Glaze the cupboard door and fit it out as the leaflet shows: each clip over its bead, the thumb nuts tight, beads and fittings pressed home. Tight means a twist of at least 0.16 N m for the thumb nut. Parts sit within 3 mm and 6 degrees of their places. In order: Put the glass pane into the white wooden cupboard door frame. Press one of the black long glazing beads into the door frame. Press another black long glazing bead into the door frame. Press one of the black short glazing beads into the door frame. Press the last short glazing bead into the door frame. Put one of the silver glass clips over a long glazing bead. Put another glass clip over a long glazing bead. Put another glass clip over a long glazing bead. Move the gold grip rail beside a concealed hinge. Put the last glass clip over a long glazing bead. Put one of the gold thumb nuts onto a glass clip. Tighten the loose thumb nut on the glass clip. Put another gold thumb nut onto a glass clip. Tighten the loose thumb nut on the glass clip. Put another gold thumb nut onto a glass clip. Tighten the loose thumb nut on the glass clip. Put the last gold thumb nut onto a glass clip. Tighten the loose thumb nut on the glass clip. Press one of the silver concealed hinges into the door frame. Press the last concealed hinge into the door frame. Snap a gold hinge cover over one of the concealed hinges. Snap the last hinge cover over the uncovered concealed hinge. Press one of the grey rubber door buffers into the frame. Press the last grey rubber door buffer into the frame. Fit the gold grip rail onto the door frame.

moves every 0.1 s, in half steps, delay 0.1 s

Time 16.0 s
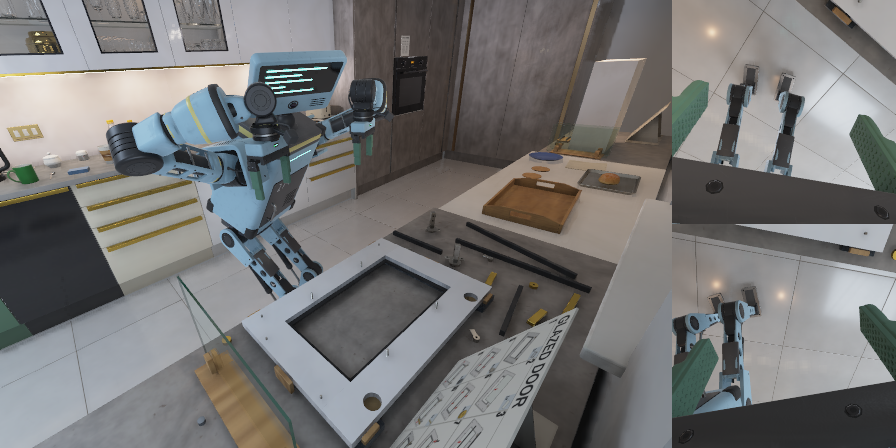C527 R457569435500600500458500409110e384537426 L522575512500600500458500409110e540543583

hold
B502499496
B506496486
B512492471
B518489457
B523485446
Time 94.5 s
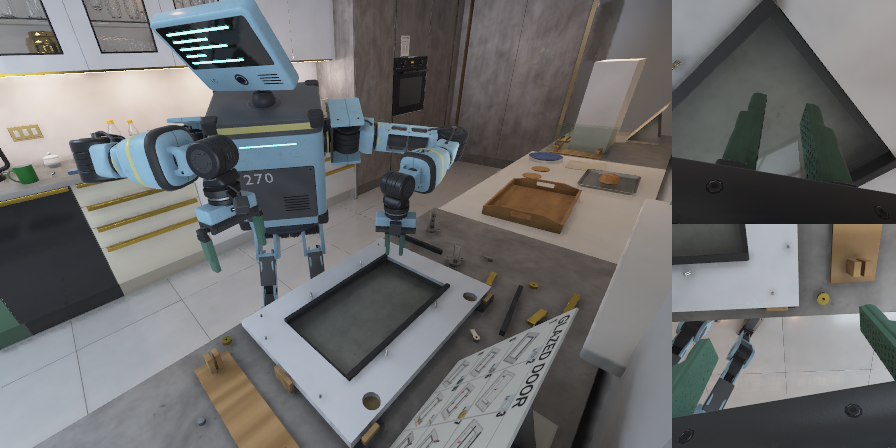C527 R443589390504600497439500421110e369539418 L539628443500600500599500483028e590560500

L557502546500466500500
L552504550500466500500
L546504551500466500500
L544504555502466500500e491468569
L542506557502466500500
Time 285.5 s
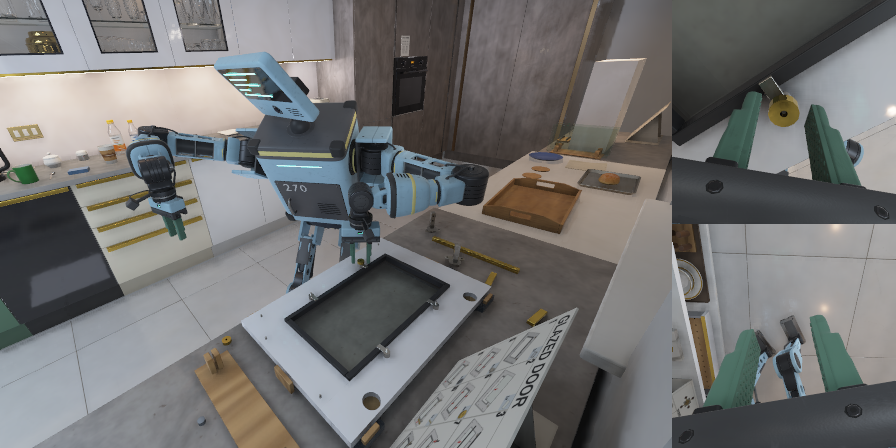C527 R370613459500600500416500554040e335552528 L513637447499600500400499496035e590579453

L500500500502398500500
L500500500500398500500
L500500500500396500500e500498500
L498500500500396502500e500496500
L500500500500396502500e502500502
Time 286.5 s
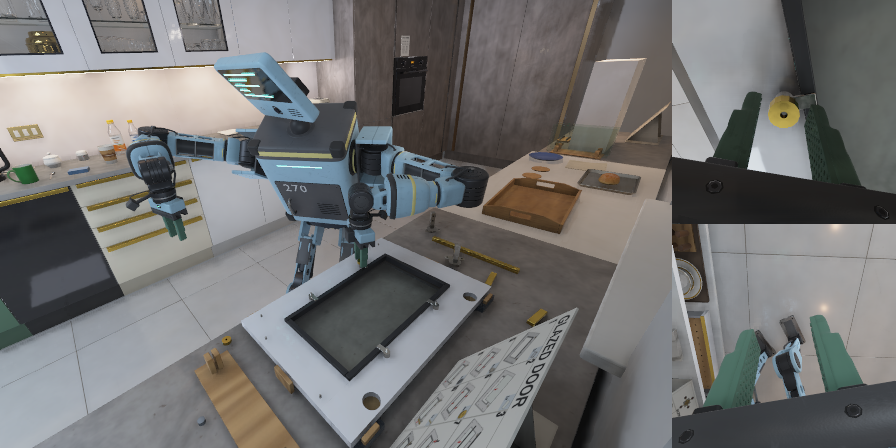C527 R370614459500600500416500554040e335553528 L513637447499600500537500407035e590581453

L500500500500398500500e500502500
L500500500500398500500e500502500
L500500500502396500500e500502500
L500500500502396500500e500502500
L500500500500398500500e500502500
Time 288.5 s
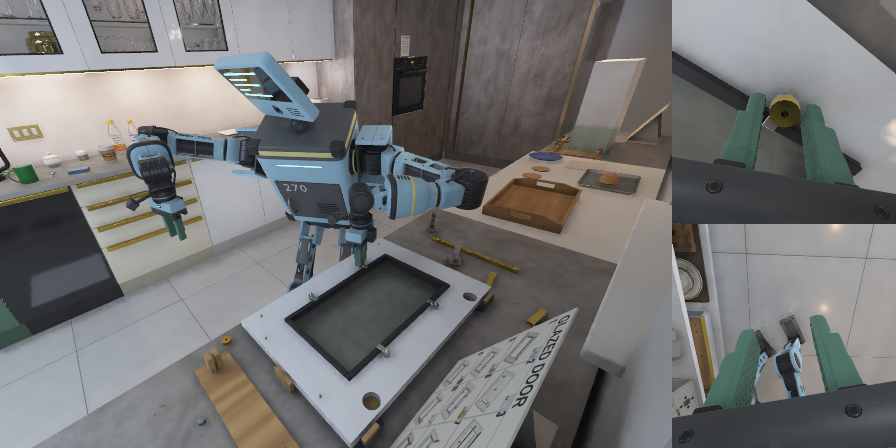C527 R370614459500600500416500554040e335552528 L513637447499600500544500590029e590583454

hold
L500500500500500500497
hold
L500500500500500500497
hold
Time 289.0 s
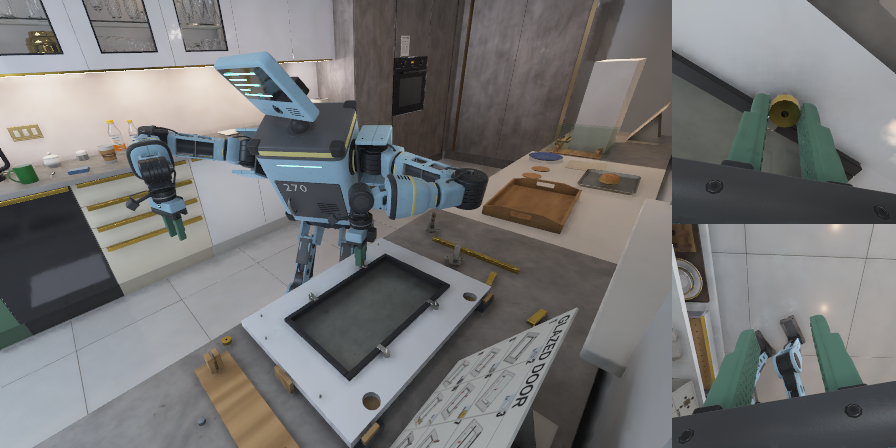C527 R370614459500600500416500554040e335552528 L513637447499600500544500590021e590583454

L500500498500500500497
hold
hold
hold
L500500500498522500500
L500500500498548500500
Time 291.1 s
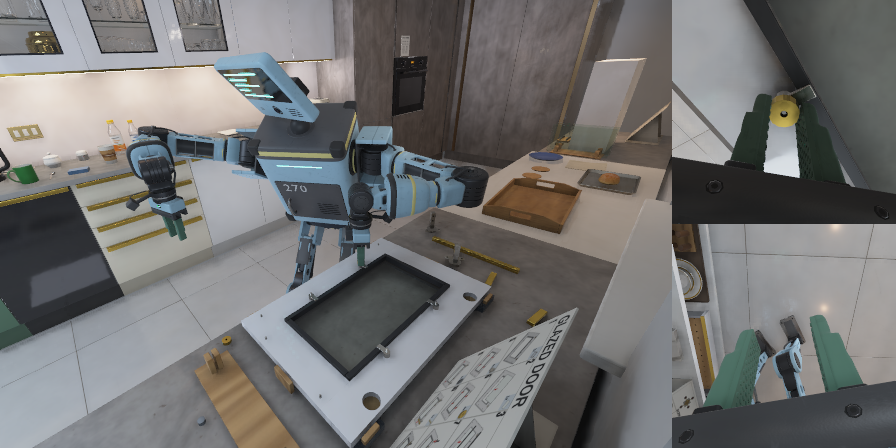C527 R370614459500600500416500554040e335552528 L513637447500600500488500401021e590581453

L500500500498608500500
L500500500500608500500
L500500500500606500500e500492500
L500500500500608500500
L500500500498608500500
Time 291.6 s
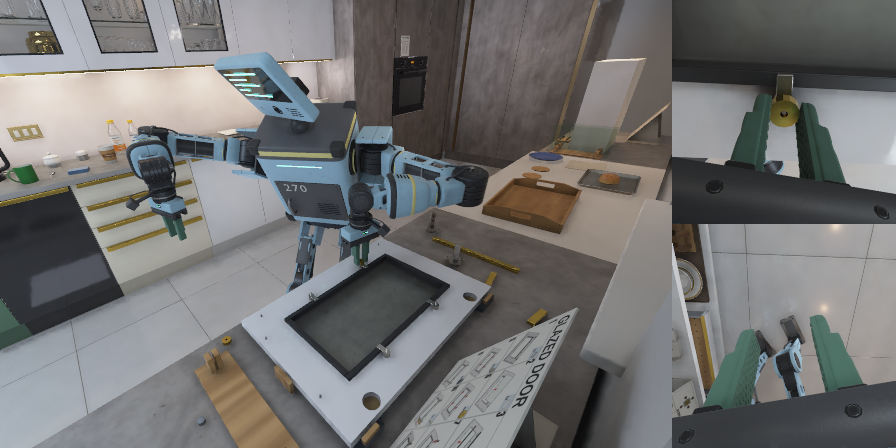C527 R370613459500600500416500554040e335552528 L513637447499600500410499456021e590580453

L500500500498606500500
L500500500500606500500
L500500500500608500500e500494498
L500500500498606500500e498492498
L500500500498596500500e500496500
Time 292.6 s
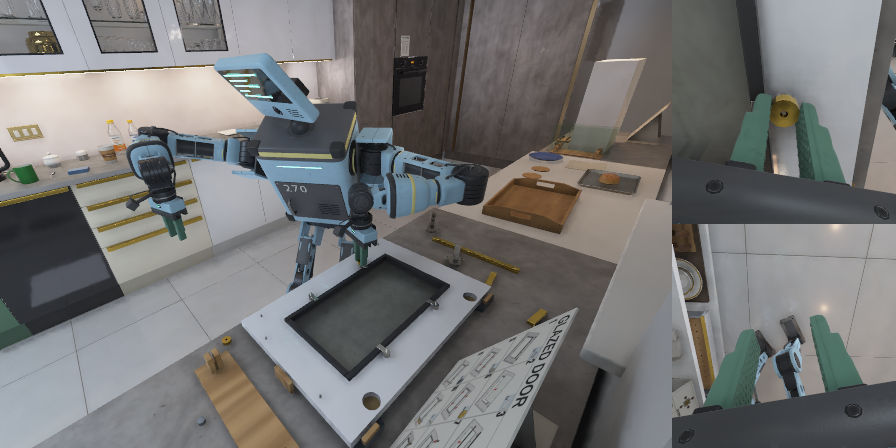C527 R370614459500600500416500554040e335553528 L513637447499600500457500590021e590579453

hold
hold
hold
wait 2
L500500500500478500500
L500500500500452500500
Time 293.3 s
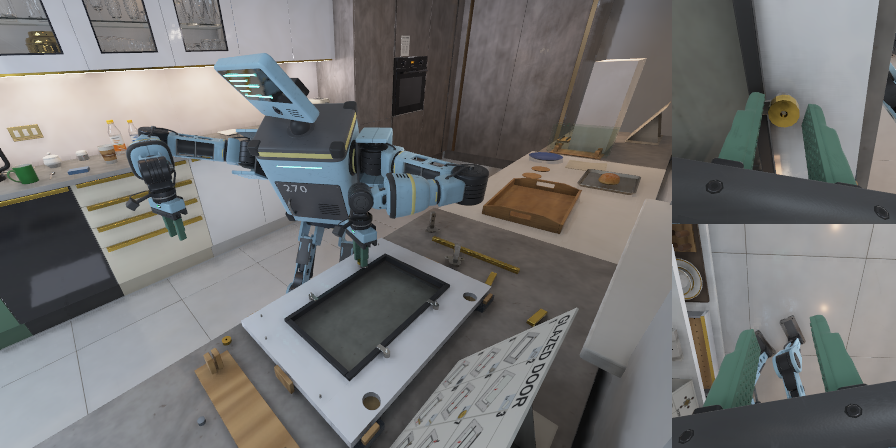C527 R370614459500600500416500554040e335553528 L513637447500600500457500590031e590579453

L500500500500424500500
L500500500500404500500
L500500500500396500500e502498500
L500500500500394502500e502496502
L500498500500394502500e502500504
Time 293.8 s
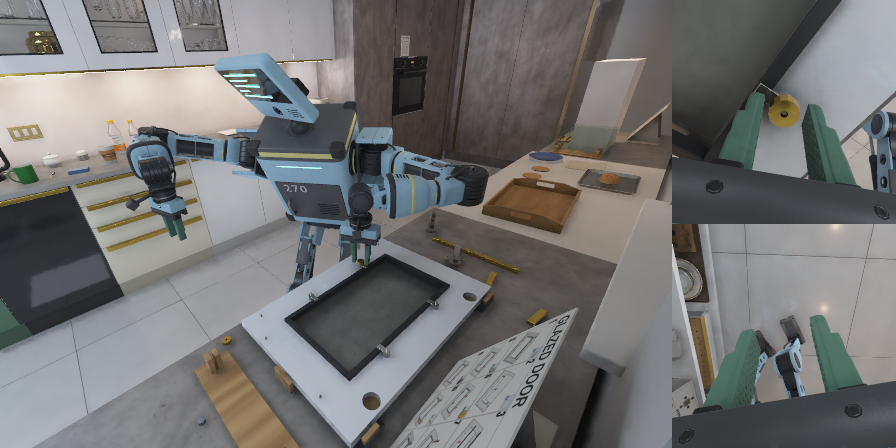C527 R370614459500600500416500554040e335553528 L513637447500600500405500532031e590580453

L500498500502394500500e500502500
L500500500502394500500e500502500
L500502500500392500500e500504500
L500500500500392500500e500502500
L500502500502394502500e500502502
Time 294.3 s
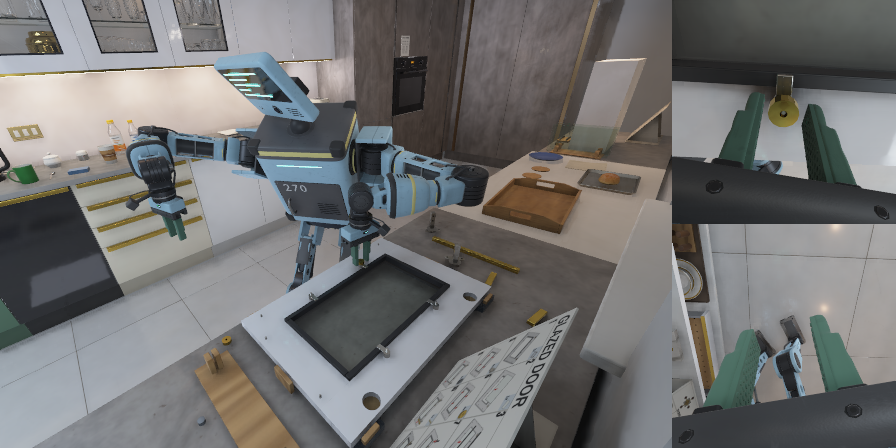C527 R370614459500600500416500554040e335552528 L513637447500600499422499438031e590580453

L500500500500394502500e500502502
L500500500500392500500e500502500
L500500500502392500500e498504498
L500500500502394500500e500502500
L500502500500392500500e500502500
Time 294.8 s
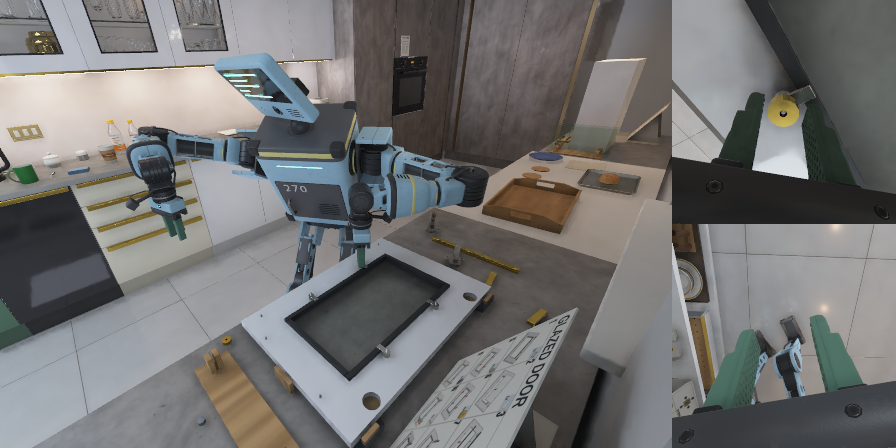C527 R370614459500600500416500554040e335553528 L513637447499600500509500400031e590581453

L500500500500392500500
L500500500500394500500
L500498500500394500500
L500500500500394500500
L500502500502394500500e500498500
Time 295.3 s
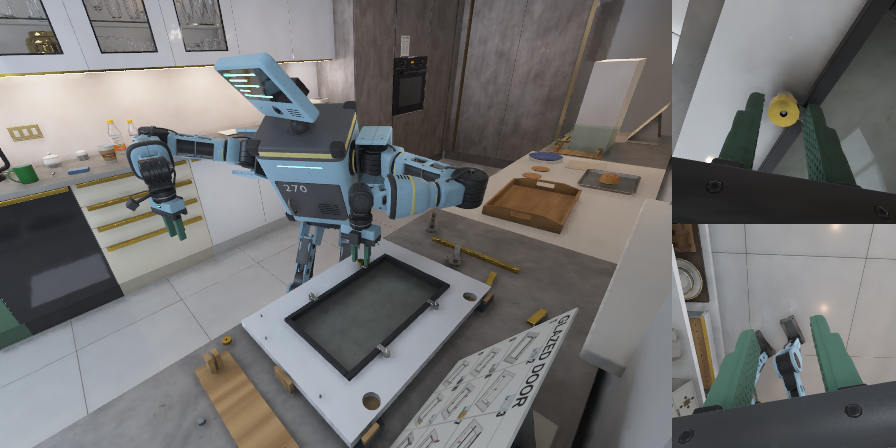C527 R370614459500600500416500554040e335553528 L513637447499600500589500454031e590582453

L500500500502392500500e500496500
L500500500500394500500
L500500500500394500500
L500500500500396500500
L500500500500404500500e500498498
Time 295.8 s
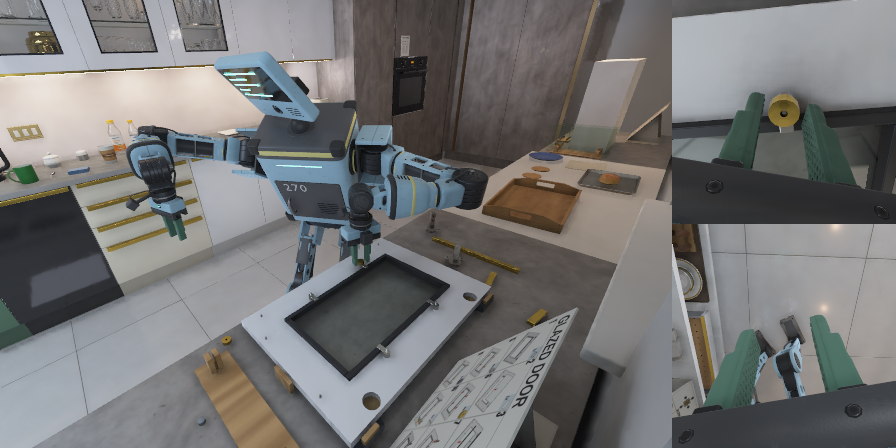C527 R370614459500600500416500554040e335552528 L513637447499600500587501549031e590583454

L500500500500418500500
L500498500500440500500
L500500500502460502500
L500502500502480502500
L500500500500492500500
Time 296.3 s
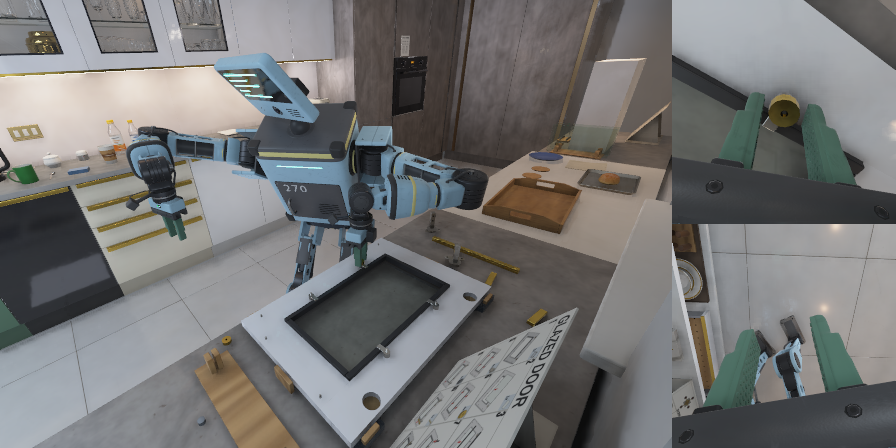C527 R370613459500600500416500554040e335553528 L513637447499600500545500589031e590583454

hold
L500500500500500500497
hold
hold
L500500500500502500497
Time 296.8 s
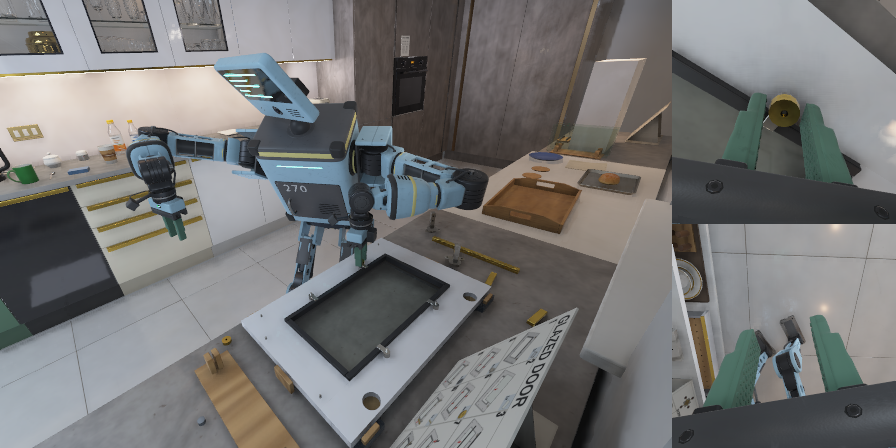C527 R370614459500600500416500554040e335553528 L513637447499600500543500590028e590583454

hold
L500500500500500500497
hold
L500500500500500500497
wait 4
L500500500500522500500
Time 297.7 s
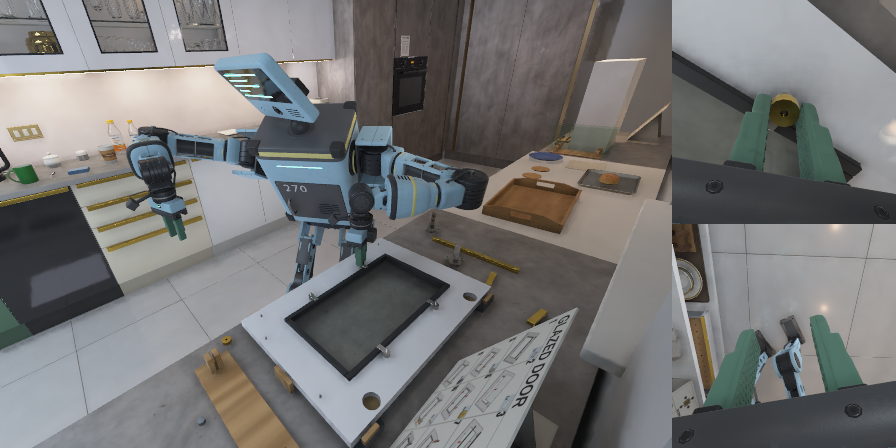C527 R370614459500600500416500554040e335553528 L513637447499600500544500590021e590583454

L500500500500548500500
L500500500498574500500
L500500500498594500500e500494500
L500500500498604500500e500492500
L500500500500608500500e500494500
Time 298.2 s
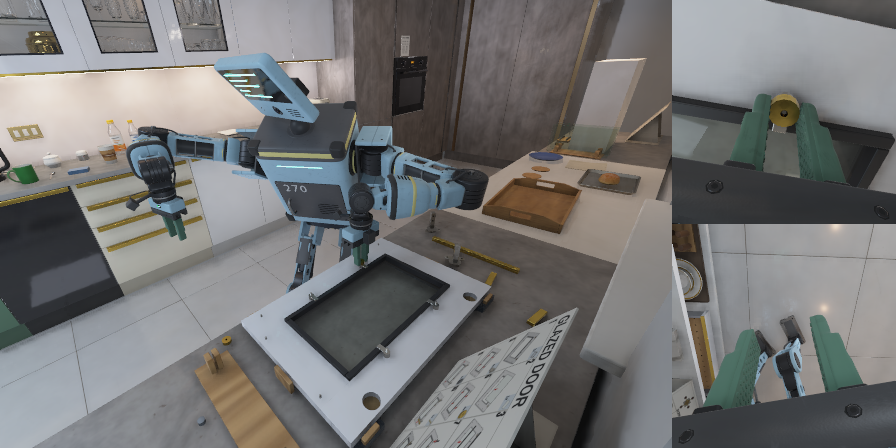C527 R370613459500600500416500554040e335553528 L513637447499600500582501557021e590583454

L500500500500608498500e500496498
L500500500498608498500
L500500502498608500500
L500500502500606500500
L500498502500606500500
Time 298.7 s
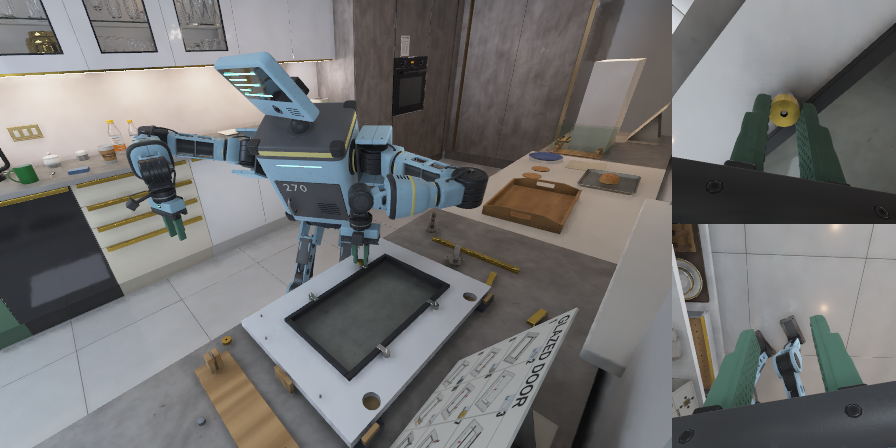C527 R370614459500600500416500554040e335552528 L513637447499600499592500461021e590582454

L500498500500608500500e500492498
L500498500500606500500e502490498
L500500500498608500500e502494500
L500500500498608500500
L500500500500606500500
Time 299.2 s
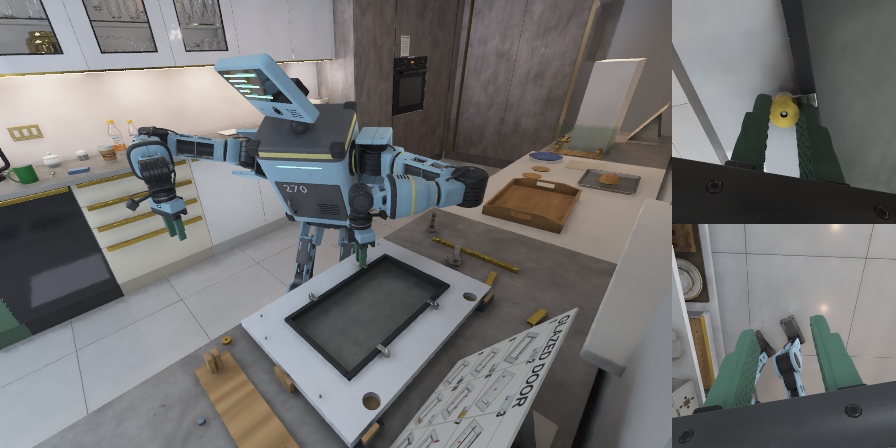C527 R370614459500600500416500554040e335553528 L513637447499600500518500402021e590581453

L500500500500606500500
L500500500498608500500
L500500500498608500500e500492500
L500500500500606500500
L500500500500608500500
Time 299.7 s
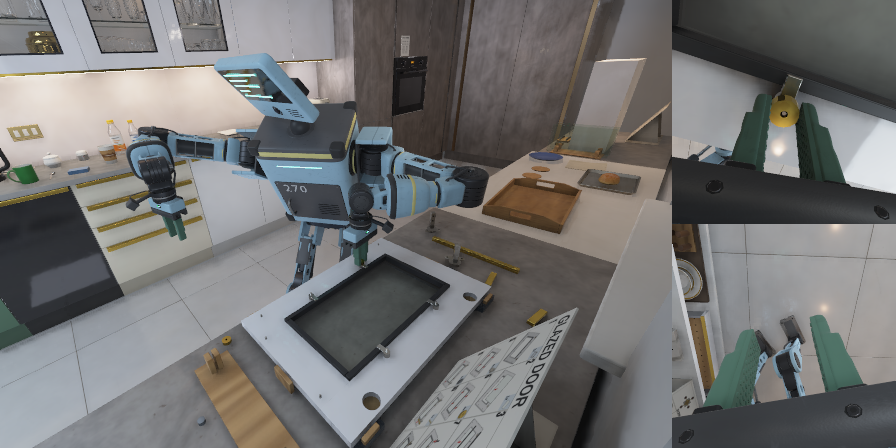C527 R370613459500600500416500554040e335553528 L513637447499600500427499431021e590581453

L500500500498608498500
L500500500498606500500
L500500500500606500500e500492500
L500500500500606500500e500490498
L500500500498602500500e500494500
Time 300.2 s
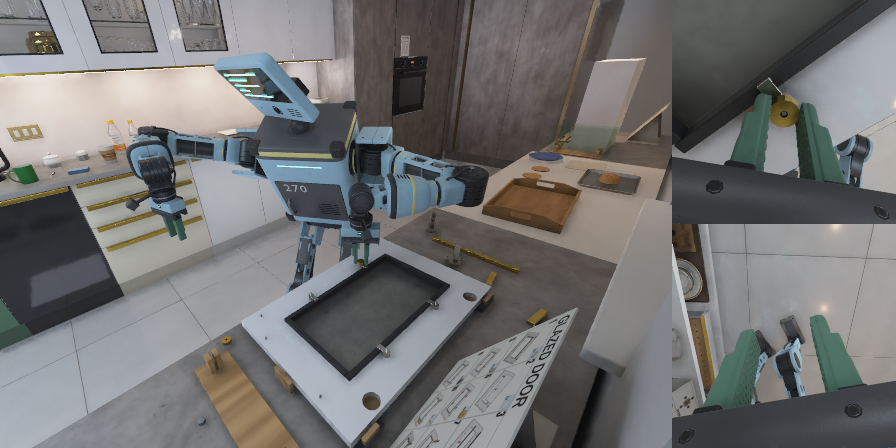C527 R370613459500600500416500554040e335552528 L513637447499600500403499523021e590580453

R500498500 L500500500500482500500
L500500498500440500507
R500502500 L500500500
L500500500500496500507
hold
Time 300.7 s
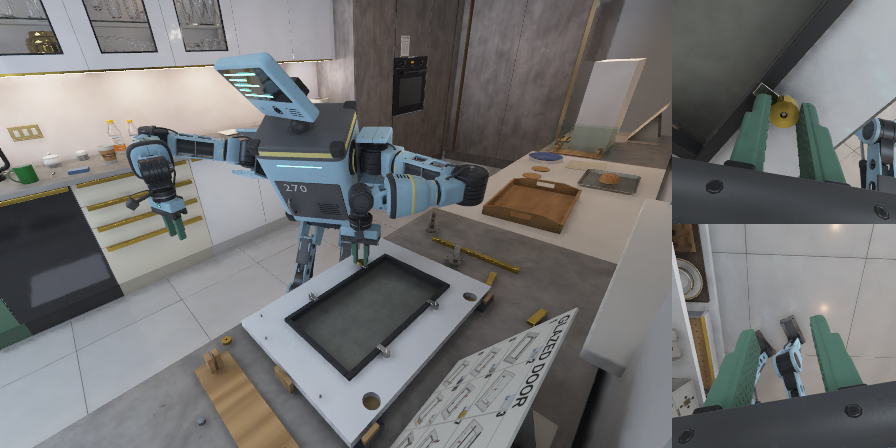C527 R370613459500600500416500554040e335552528 L513638447499600500406499534021e590580453

L500500500500502500515
L500500500500502500510
L500500500500500500500
hold
hold
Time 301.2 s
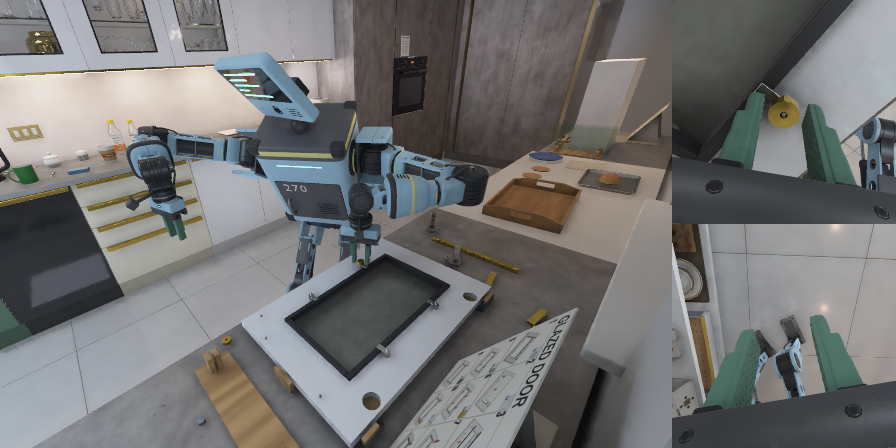C527 R370613459500600500416500554040e335552528 L513638447499600500406499535031e590580453

hold
L500500500500478500500
L500500502502452500500
L500500502502426500500
L500500500500406500500e500496500
L500500498500394500500
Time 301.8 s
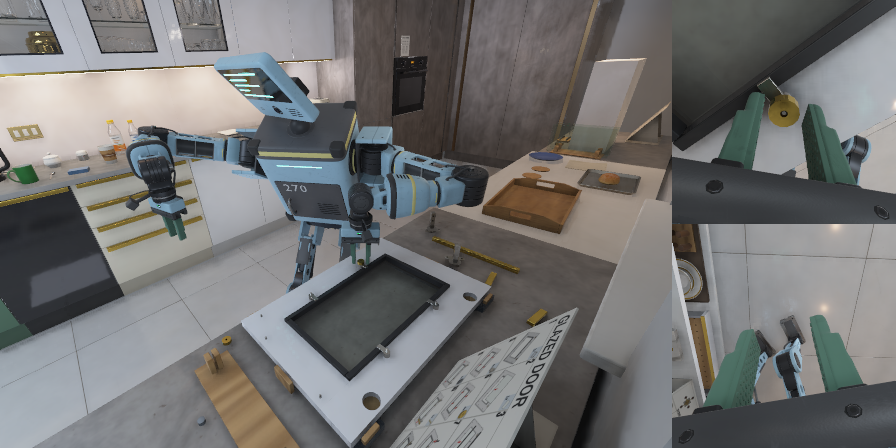C527 R370613459500600500416500554040e335552528 L513637447499600500400499503031e590580453

L500500498500392500500
L500500500502392500500
L500498500500392502500
L500500500500392502500e502498502
L500500502502392500500e500496500
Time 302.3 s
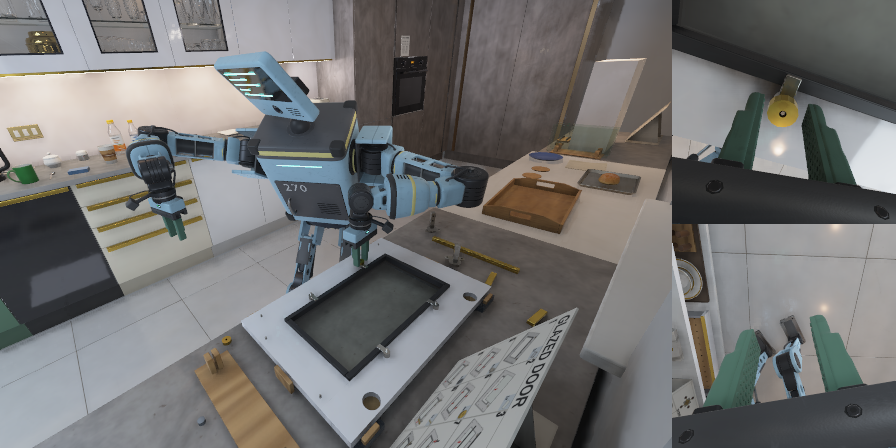C527 R370613459500600500416500554040e335552528 L513637447499600500443499418031e590581453

L500500500502394500500
L500500500500394500500
L500502500500392500500
L500498500500392500500e500498498
L500500500502392500500e502496500
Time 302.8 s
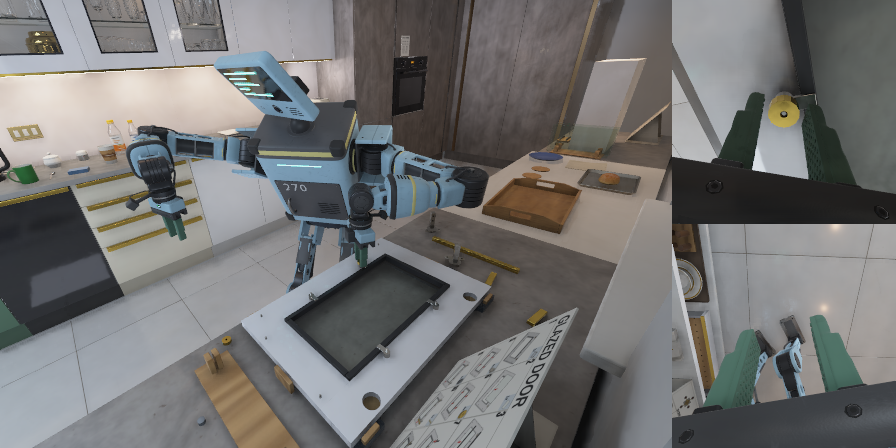C527 R370613459500600500416500554040e335552528 L513637447499600500538500408031e590582454

L500500500502394500500e502500500
L500500500500394500500e500502500
L500500500500392500500e500504500
L500498500500392500500e500502500
L500502500502394500500e500504500
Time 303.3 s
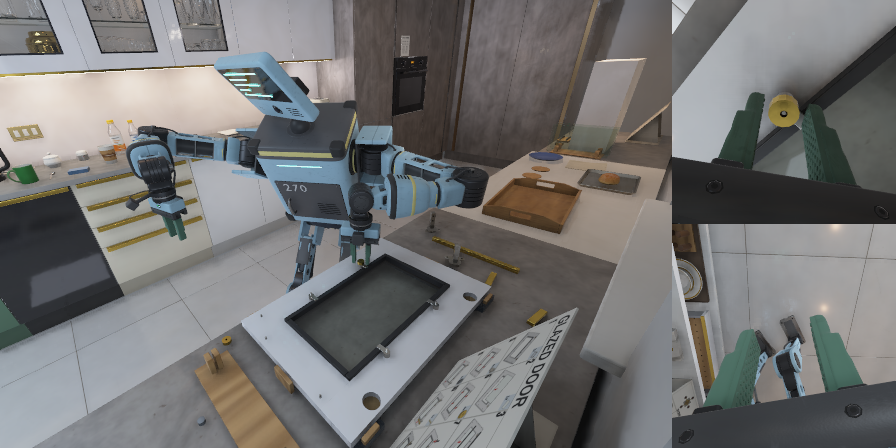C527 R370613459500600500416500554040e335552528 L513637447499600500598501482031e590581454

L500500500502394500500e500502500
L500500500502396500500e500502500
L500500500500402500500e500502500
L498500500500416500500
L498500500500438500500
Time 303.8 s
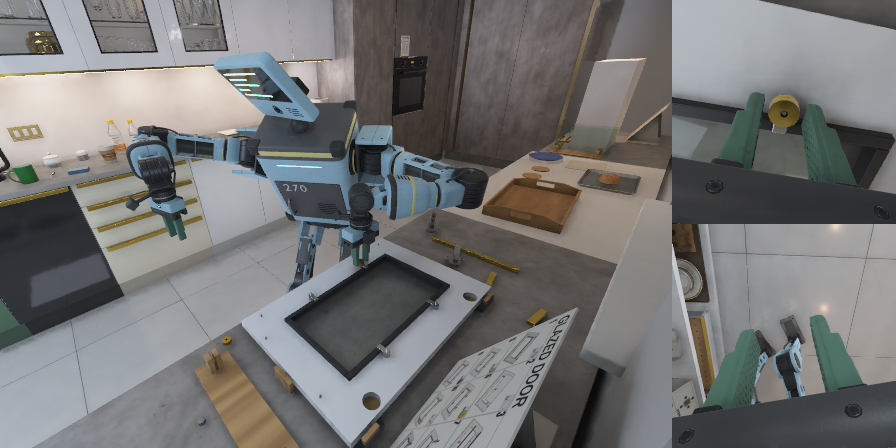C527 R370613459500600500416500554040e335552528 L513637447499600500571501571031e590582454

L500500500500460500500
L500500500500480500500
hold
hold
L500500500500500500497
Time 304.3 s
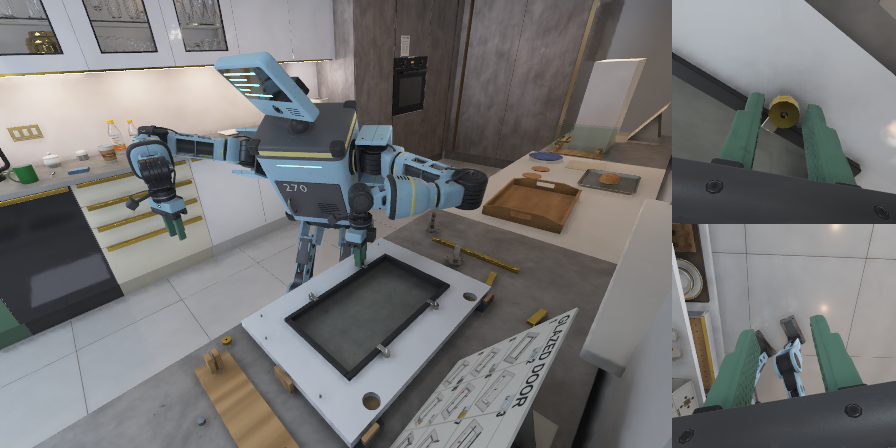C527 R370613459500600500416500554040e335552528 L512637447499600500544501590031e590583454

hold
hold
L500500500500500500497
hold
L500500500500500500497
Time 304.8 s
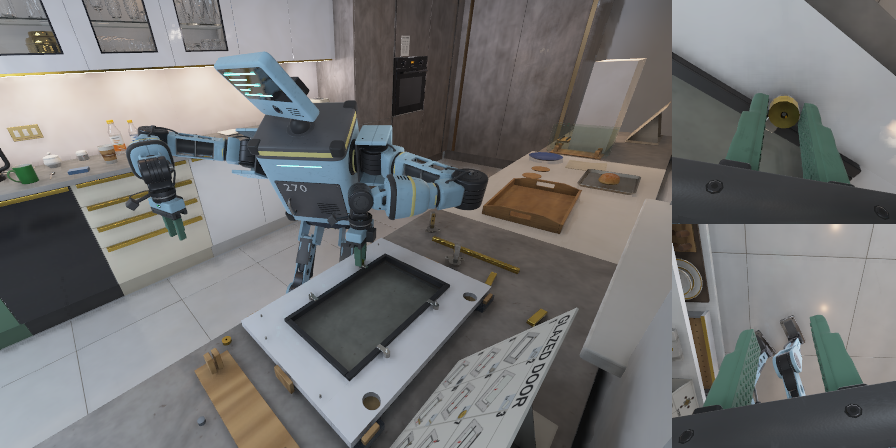C527 R370613459500600500416500554040e335552528 L512637447499600500543501590025e590583454

hold
L500500500500500500497
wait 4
L500500500500522500500
L500500498500548500500
L500500498500576500500
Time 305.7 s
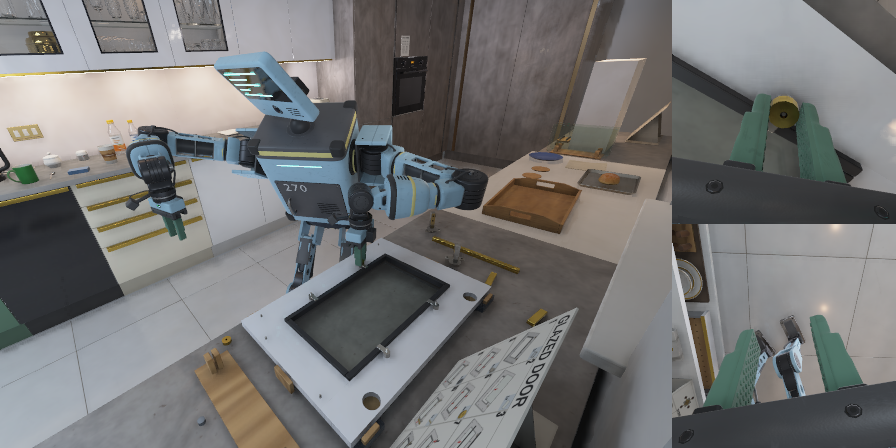C527 R370613459500600500416500554040e335552528 L513637447499600500549501587022e590583454

L500500498498592500500e502494500
L500502500498576500507e502492500
L500500500498550500500
L500500500500538500507
L500500500500536500500
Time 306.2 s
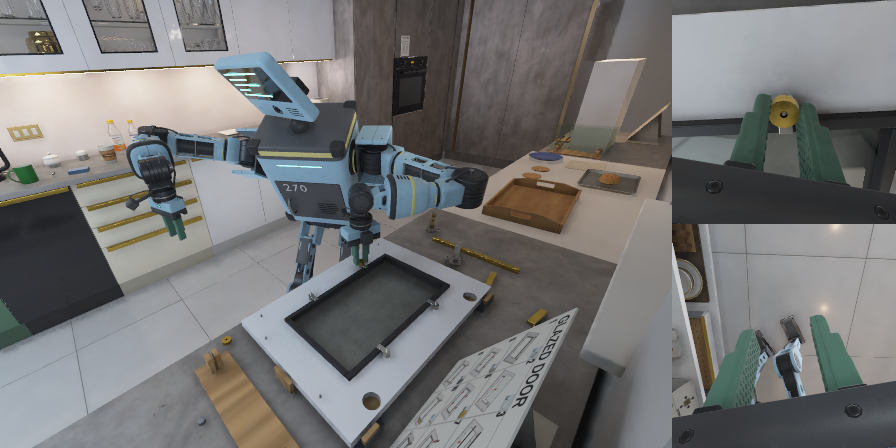C527 R370613459500600500416500554040e335552528 L513637447499600500592501540021e590582453

L500500500500536500500
L500500500500536500500
L500500500500490500507
hold
hold
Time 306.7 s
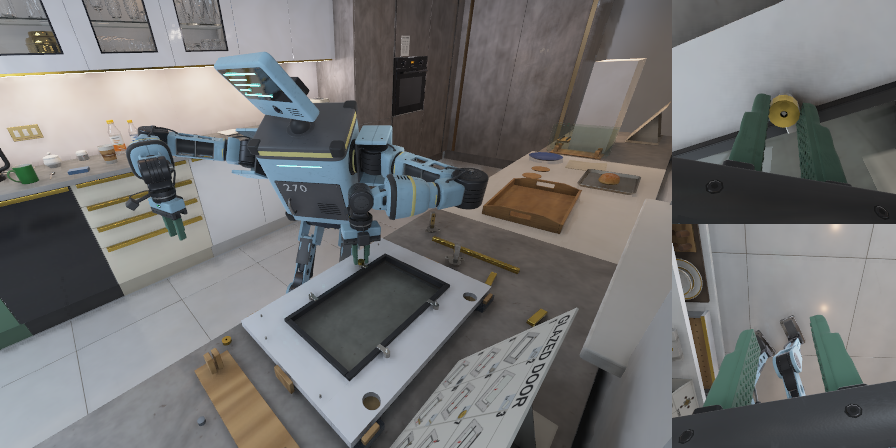C527 R370613459500600500416500554040e335552528 L513637447499600500598501521022e590582454

hold
hold
L500500500500500500492
hold
L500500500500506500500
L500500500500514500500
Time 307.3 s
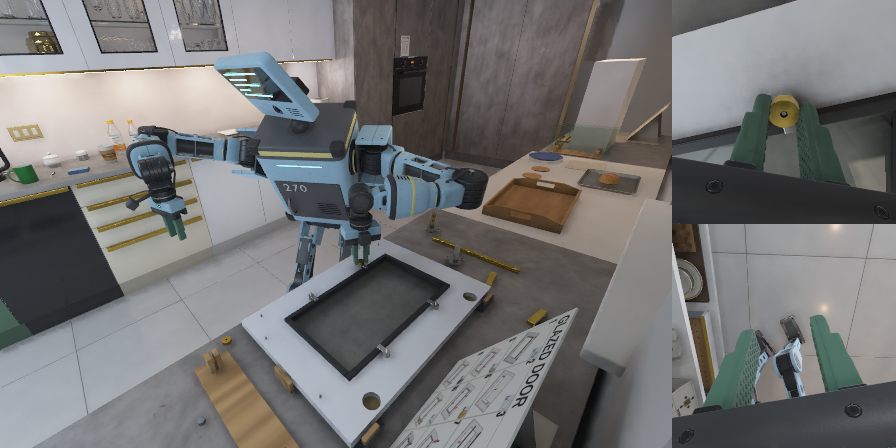C527 R370613459500600500416500554040e335552528 L513637447499600500597501525021e590582454

L500500500500520500500
L498500500500520500500
L498500500500514500500
L498500500500510500500
L500500500500500500500
